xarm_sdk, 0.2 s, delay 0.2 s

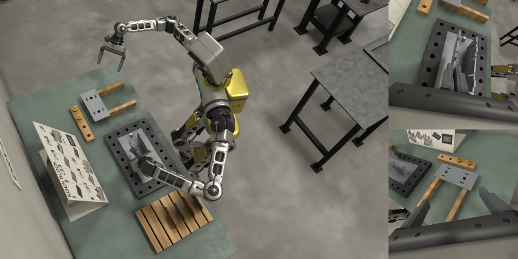R 518 -326 160, 42 65 -64, 84 -54 0, 108. L 438 207 113, 16 -69 -71, -94 -33 12, 5. Base. Camera 514 955 1658, -21 -47 -86, -97 22 12
right.set_servo_cartesian([517.9, -325.9, 160.2, 179.9, -50.1, 57.4])
right.set_gripper_position(833)
left.set_servo_cartesian([438.4, 206.7, 113.2, 170.6, -43.9, -63.7])
left.set_gripper_position(37)
base.move(0.0, 0.0, 0.0)

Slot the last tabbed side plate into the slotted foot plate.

right.set_servo_cartesian([517.3, -326.1, 160.5, 179.9, -50.2, 57.5])
left.set_servo_cartesian([439.8, 165.8, 92.2, 169.0, -44.1, -62.7])
left.set_gripper_position(0)
